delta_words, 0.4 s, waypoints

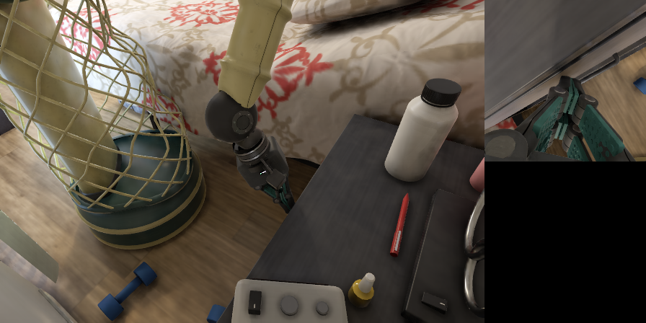R 64 483 373, 43 90 -6, -90 42 -12, 0. Camera 562, -4 70 71, 100 6 0

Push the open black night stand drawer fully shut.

R right 7 up 1 near 4 tipnear 1 open 1
